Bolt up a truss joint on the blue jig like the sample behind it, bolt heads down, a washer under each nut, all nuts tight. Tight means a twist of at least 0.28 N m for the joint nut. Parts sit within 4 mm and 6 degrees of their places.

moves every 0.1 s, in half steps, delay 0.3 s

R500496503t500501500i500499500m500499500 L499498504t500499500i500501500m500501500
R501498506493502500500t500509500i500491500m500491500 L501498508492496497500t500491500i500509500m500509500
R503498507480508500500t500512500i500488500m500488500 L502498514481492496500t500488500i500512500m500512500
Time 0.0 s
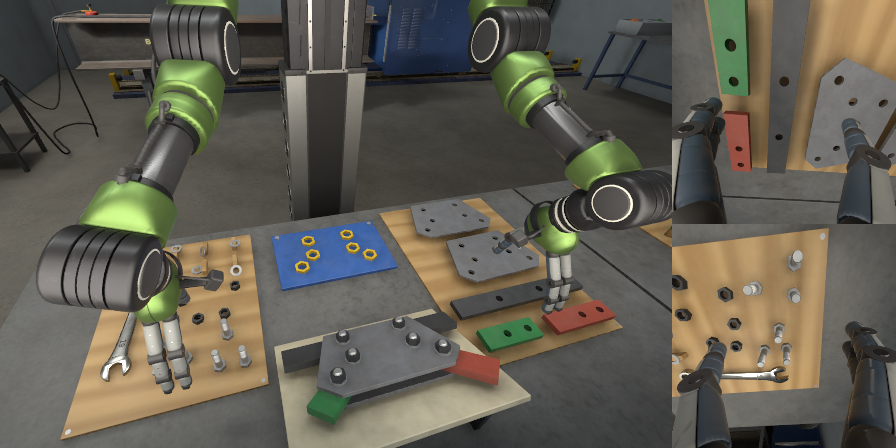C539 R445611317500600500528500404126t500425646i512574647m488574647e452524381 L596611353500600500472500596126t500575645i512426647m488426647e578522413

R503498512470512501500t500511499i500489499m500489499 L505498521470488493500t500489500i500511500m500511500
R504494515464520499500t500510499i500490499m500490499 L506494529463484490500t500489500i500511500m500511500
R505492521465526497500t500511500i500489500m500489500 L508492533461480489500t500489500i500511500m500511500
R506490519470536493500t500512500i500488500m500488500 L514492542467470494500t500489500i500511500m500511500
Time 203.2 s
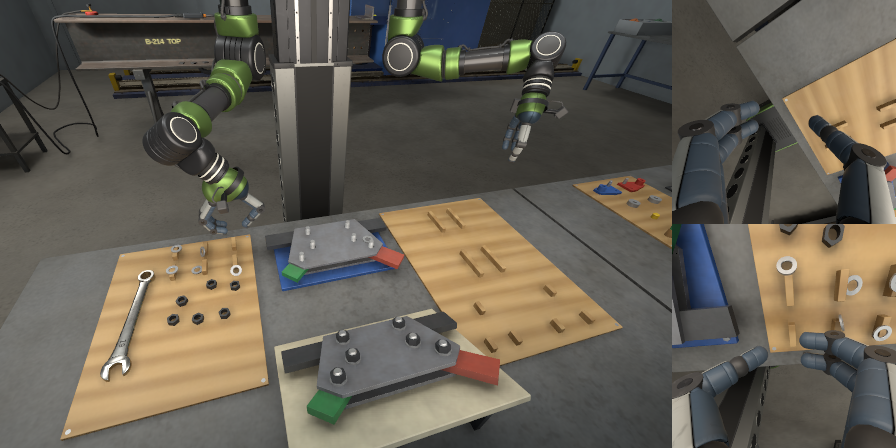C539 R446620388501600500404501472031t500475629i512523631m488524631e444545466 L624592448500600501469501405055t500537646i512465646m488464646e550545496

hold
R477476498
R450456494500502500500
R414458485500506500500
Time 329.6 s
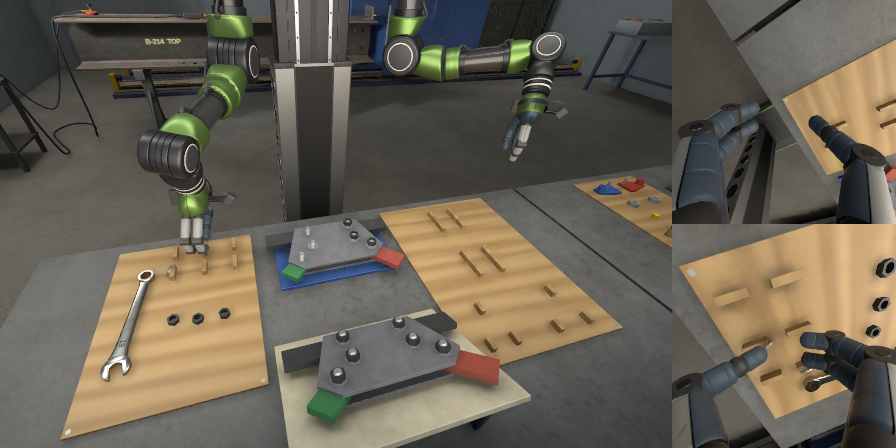C539 R432623378501598480508480402032t500475629i512524631m488524631e442545456 L624592448500600501469501405055t500537646i512465646m488464646e549545496

R498514499
R498528499
R498534499
R498530499
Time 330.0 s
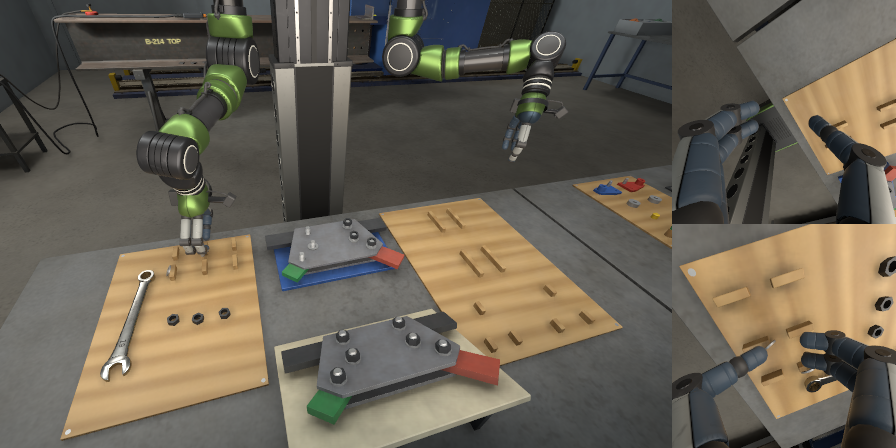C539 R432623378501598480508480402032t500475629i512524631m488524631e442545455 L624592448500600501469501405055t500537646i512465646m488464646e549545496

R497520498
R494512495
R491506496
R489502495
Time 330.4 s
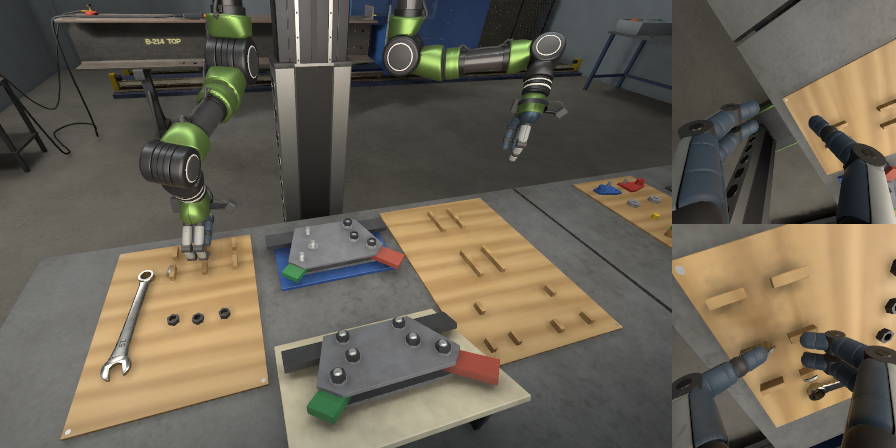C539 R432628378501598480508480402032t500475629i512524631m488524631e442545453 L624592448500600501469501405055t500537646i512465646m488464646e549545496

R487502493
R487502493t500500501
R487502493
R486500492
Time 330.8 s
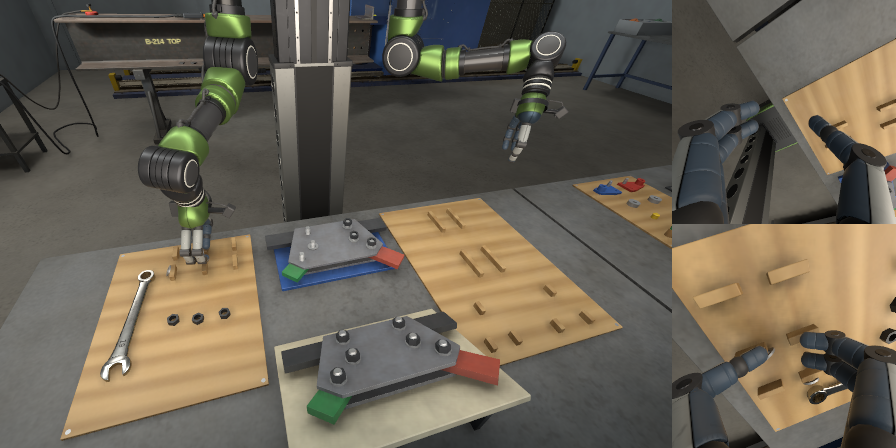C539 R431629377501598480508480402031t500475629i512524631m488524631e442545452 L624592448500600501469501405055t500537646i512465646m488464646e549545496

R486496492t500499501
R486492495501500498500t500498501
R482490512513500499500
R477488528523500502500
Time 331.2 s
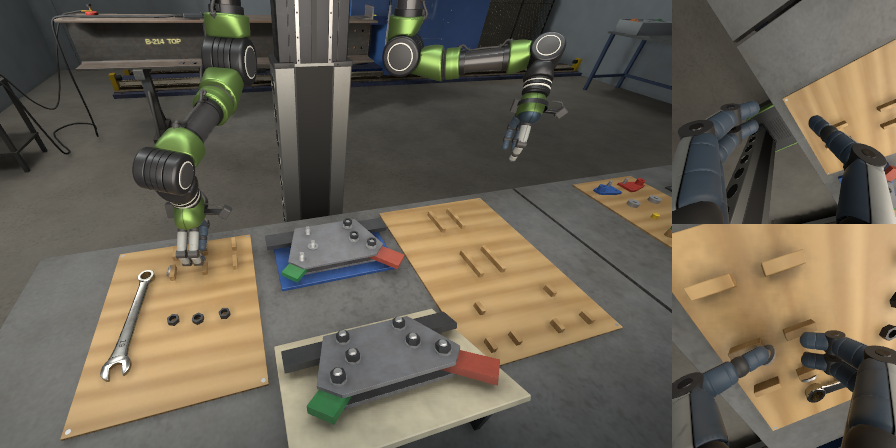C539 R429629376501598480509480402030t500476629i512524631m488524631e441544451 L624592448500600501469501405055t500537646i512465646m488464646e549545496

R479492529523500502500t500500499
hold
Rt500501500
hold
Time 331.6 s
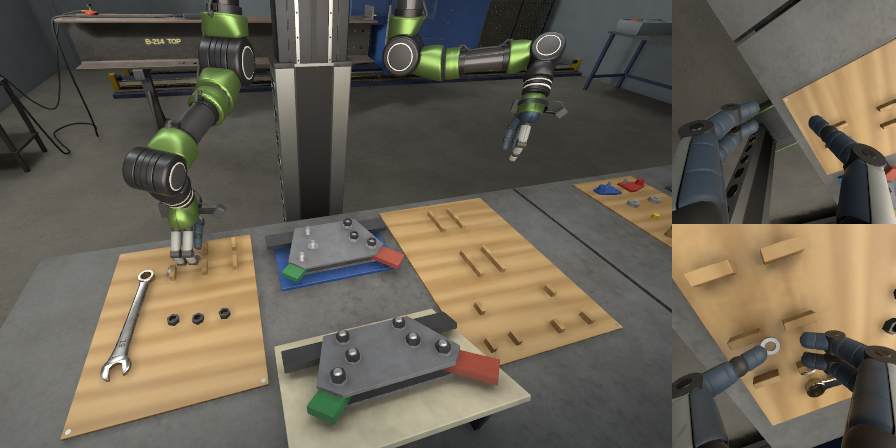C539 R426628376501599485509485401032t500475630i512524631m488524631e441544449 L624592448500600501469501405055t500537646i512465646m488464646e549545496

hold
hold
R500514503509498501500
R499530504516496502500
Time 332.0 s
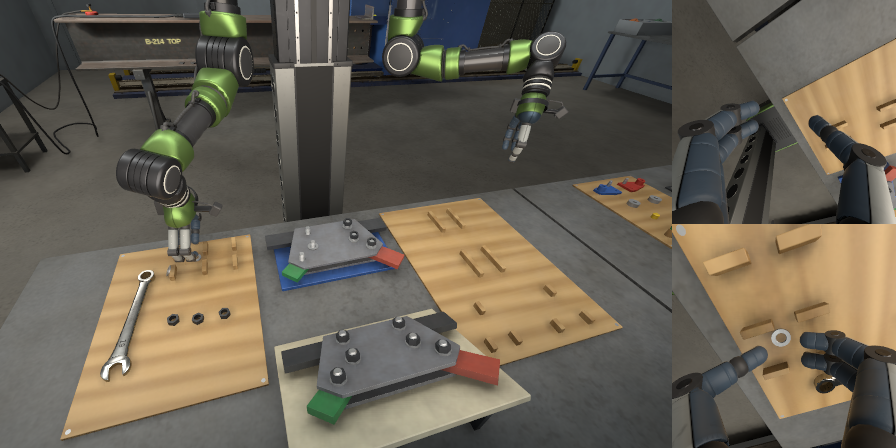C539 R425627379501600492509492401031t500475630i512524631m488524631e440544447 L624592448500600501469501405055t500537646i512465646m488464646e549545496

R500536503516496502500
R499534502
R499522502
hold
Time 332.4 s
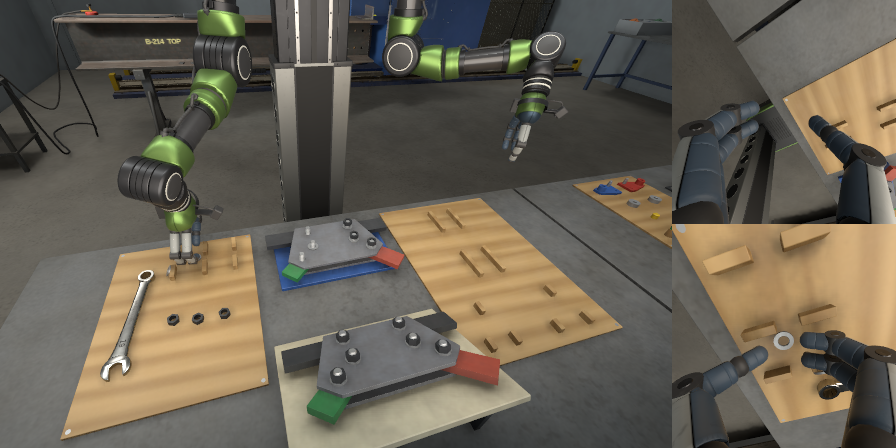C539 R425630379500600497510497401031t500475630i512524631m488524631e440543444 L624592448500600501469501405055t500537646i512465646m488464646e549545496

hold
R500502503500500500500t500499500
hold
Rt500498501
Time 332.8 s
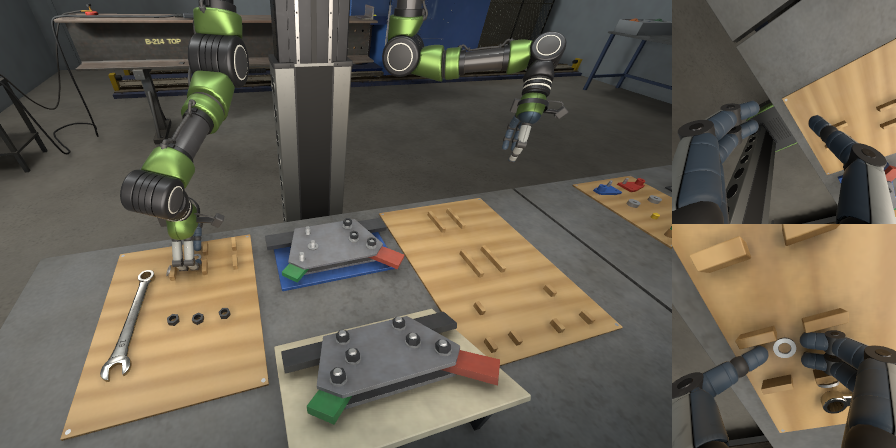C539 R425633379500600500510500401031t500476629i512524631m488524631e439542439 L624592448500600501469501405055t500537646i512465646m488464646e549545496

Rt500503501i500495500m500496500
Rt500504501m500495500
Ri500495500m500495500
Rt500504501i500495500m500495500
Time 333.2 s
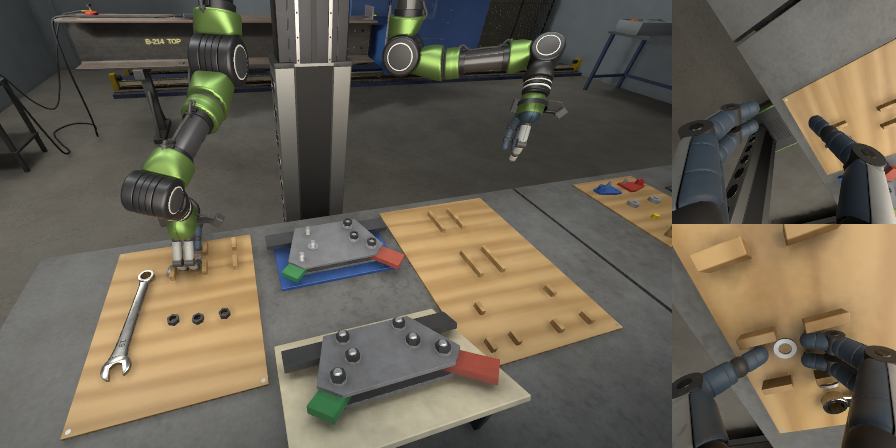C539 R425634379500600501510501401031t500476629i512523631m488524631e439542439 L624592448500600501469501405055t500537646i512465646m488464646e549545496

Rt500505501i500495500m500495500
R498494499t500505500i500495500m500495500
R497486500t500505500i500495500m500495500
R497478500t500505500i500495500m500495500
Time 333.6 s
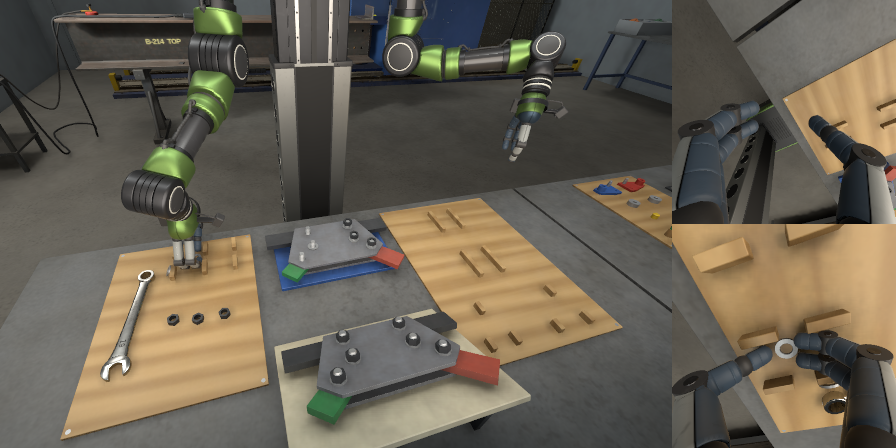C539 R425633380500600501510501401020t500481629i512517631m488518631e439542439 L624592448500600501469501405055t500537646i512465646m488464646e549545496

R499476502t500505500i500495500m500495500
R500480503t500505500i500495500m500495500
Rt500505500i500494500m500495500
Rt500505500m500495500
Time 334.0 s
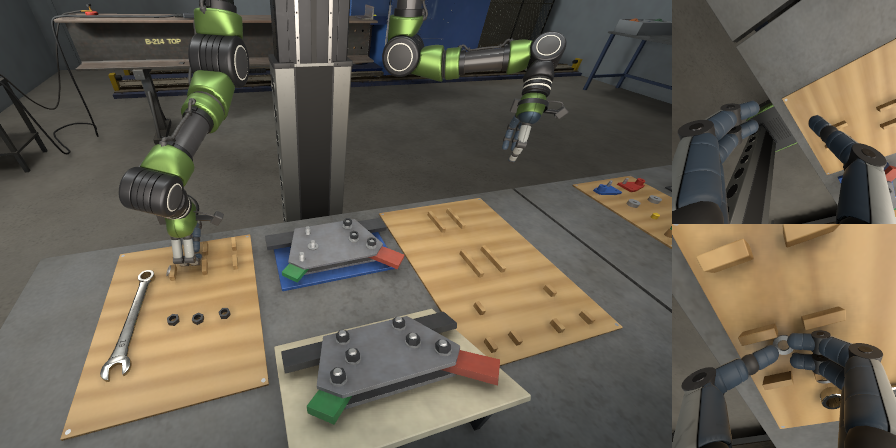C539 R425631379500600500510500401007t500487629i512511631m488512631e439542440 L624592448500600501469501405055t500537646i512465646m488464646e549545496

Rt500501499i500498499m500499499
Rt500504497i500496498m500496498
Rt500507496i500494497m500494497
Rt500507496i500494497m500494497
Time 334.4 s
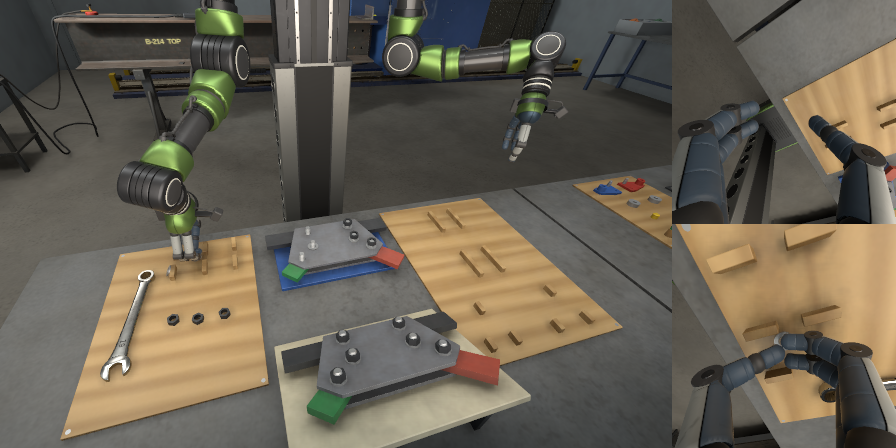C539 R425630380500600500510500401000t500493629i512505631m488506631e440542441 L624592448500600501469501405055t500537646i512465646m488464646e549545496

Rt500500499i500501499m500501499
Rt500488501i500513500m500512501
Rt500480502i500520501m500519502
Rt500482502i500518501m500517501
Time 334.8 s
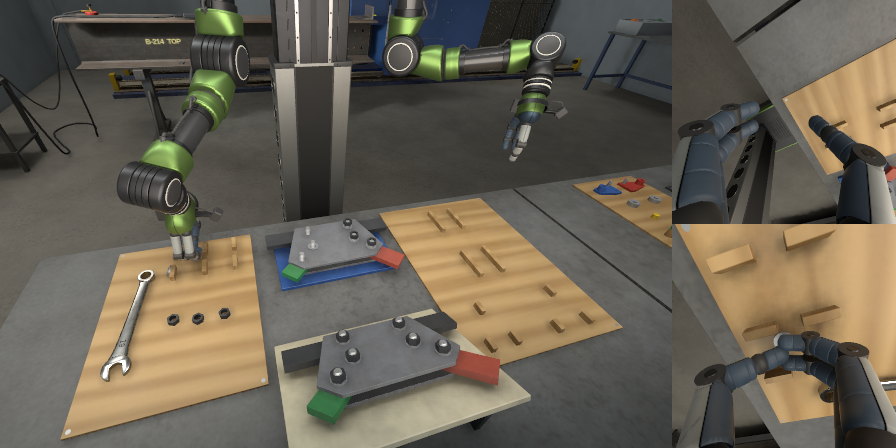C539 R425630379500600500510500401000t500496627i512503630m488504629e440542441 L624592448500600501469501405055t500537646i512465646m488464646e549545496

Rm500511501
hold
Rm500502500
hold
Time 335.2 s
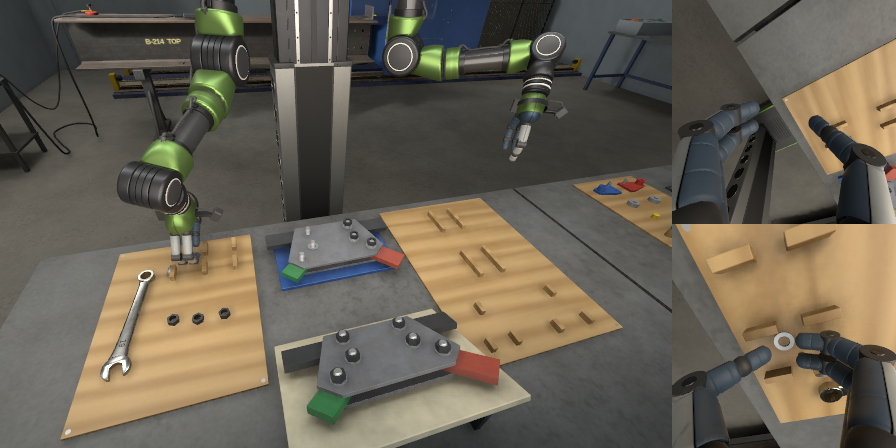C539 R425630380500600500510500401026t500477629i512521630m488521630e440542441 L624592448500600501469501405055t500537646i512465646m488464646e549545496

hold
R497506500497500500500
R496512502
R495518504497500500500
R495518504
R496516502
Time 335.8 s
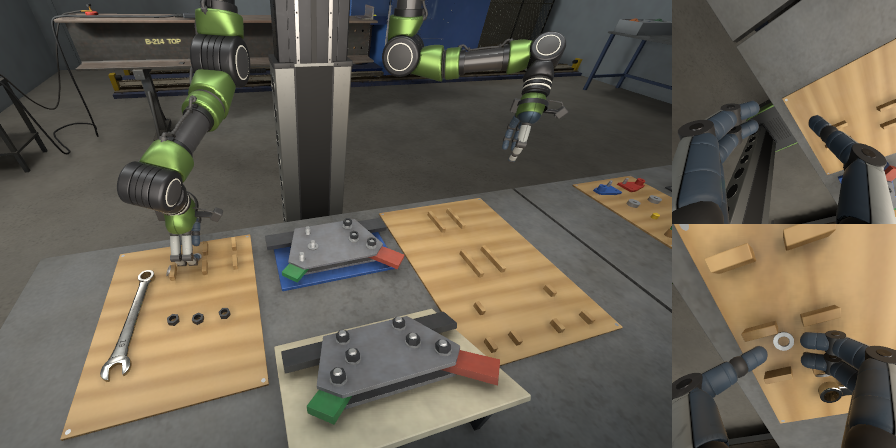C539 R424630379500600499510500401032t500475629i512524630m488524630e440542441 L624592448500600501469501405055t500537646i512465646m488464646e549545496

R499514502
R500512503501498498500
R500510503503498500500
R499510502t500500501
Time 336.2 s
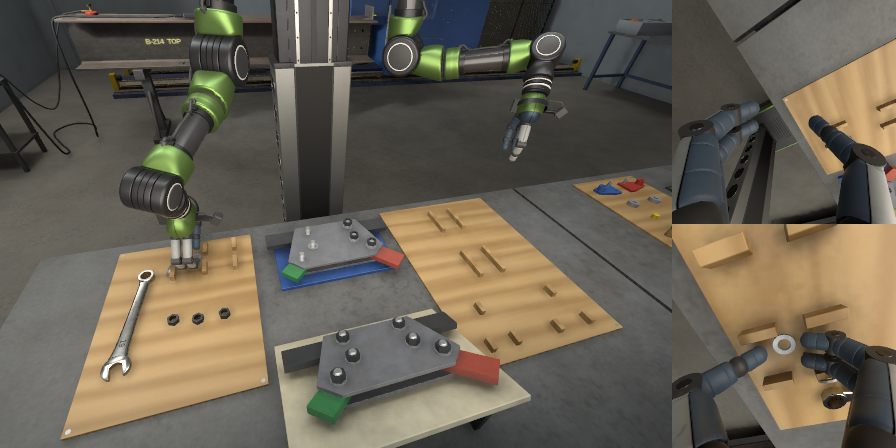C539 R424633380500600499511499401032t500475629i512524630m488524630e439542441 L624592448500600501469501405055t500537646i512465646m488464646e549545496

hold
R500508500t500499502
hold
Rt500499503i500500501
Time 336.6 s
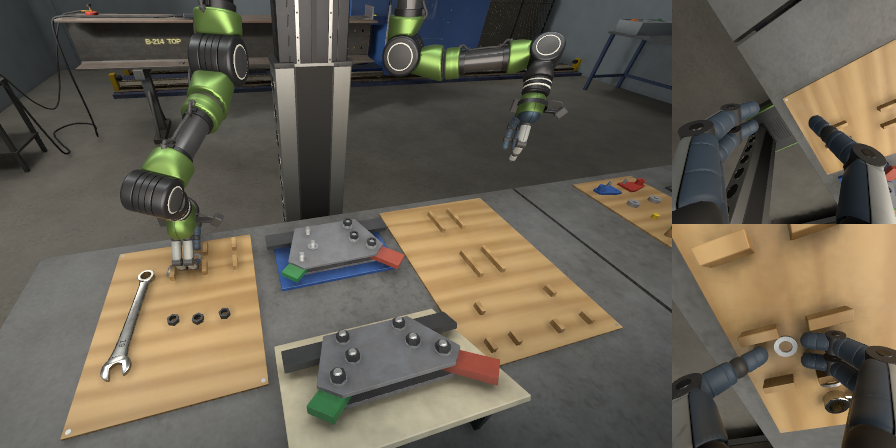C539 R424634380500600501511501401031t500476628i512524630m488524630e439542439 L624592448500600501469501405055t500537646i512465646m488464646e549545496

Rm500500501
hold
R500506500t500498503
R500504500
R503504500
hold
R503506500
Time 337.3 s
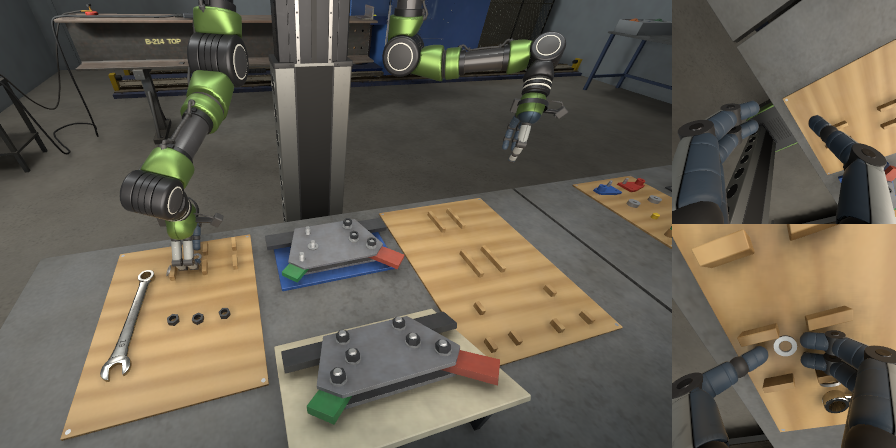C539 R424633380499600501511501401031t500475629i512524631m488524631e439542439 L624592448500600501469501405055t500537646i512465646m488464646e550545496

R503508500
hold
hold
hold
Rt500505500i500495499m500494499
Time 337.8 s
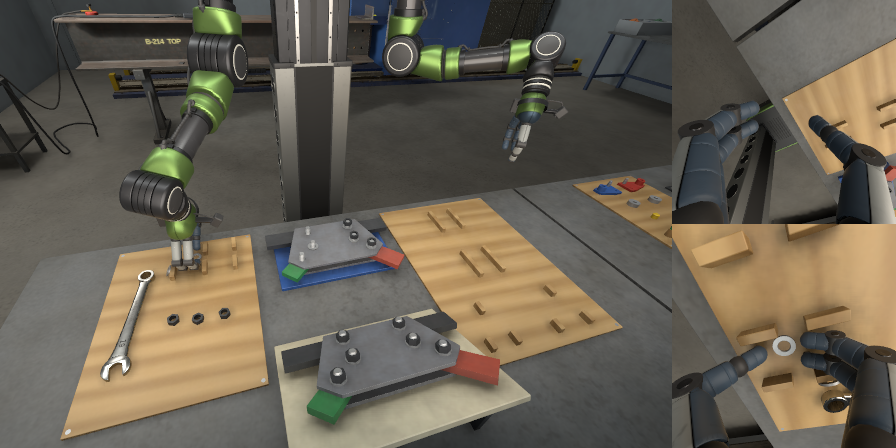C539 R424633379499600501511501401032t500474630i512524631m488524631e439542438 L624592448500600501469501405055t500537646i512465646m488464646e550545496

hold
Rt500505500i500495500m500495500
Rt500505500i500495500m500495500
Ri500495500m500495500
Rt500504501i500495500m500495500
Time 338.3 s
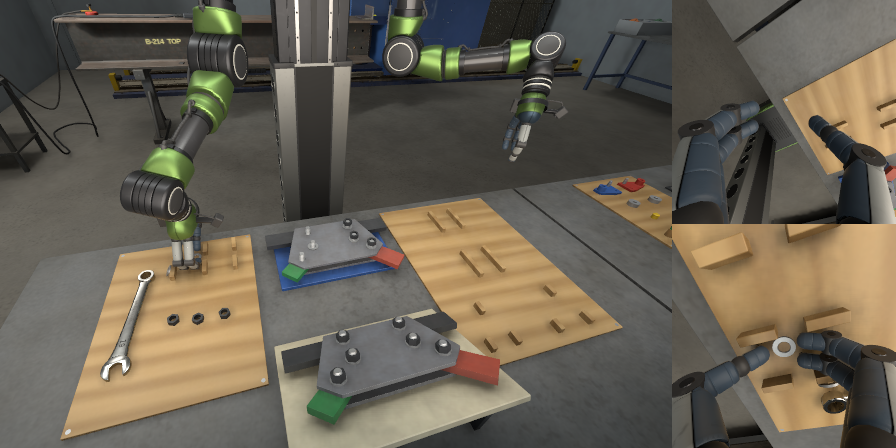C539 R424633380499600501511501401025t500478629i512520630m488519630e439542438 L624592448500600501469501405055t500537646i512465646m488464646e550545496

Rt500504501i500495500m500495500
Rt500504501i500495500m500495500
Rt500504501i500495500m500495500
Rt500504501i500500499m500500499
